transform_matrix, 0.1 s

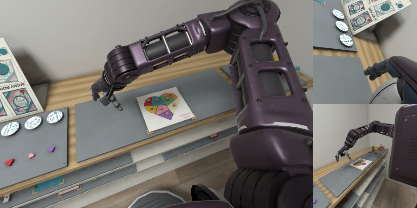R 454 9 153, 0 0 -100, 76 64 0, 81, tips 13 -10 103, 20 89 104, 6 89 105, -8 33 55, -17 33 50. Base. Head -22 52. Camera 121 -30 524, 57 -23 -79, -37 -93 0
matrix: -0.645 0.764 0.002 0.454 0.764 0.645 0.001 0.009 0.000 0.002 -1.000 0.153; gripper: 0.081; thumb: 0.013 -0.010 0.103; index: 0.020 0.089 0.104; middle: 0.006 0.089 0.105; ring: -0.008 0.033 0.055; little: -0.017 0.033 0.050
base: 0.000 0.000 0.000
head: -0.383 0.908

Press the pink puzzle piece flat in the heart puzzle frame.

done
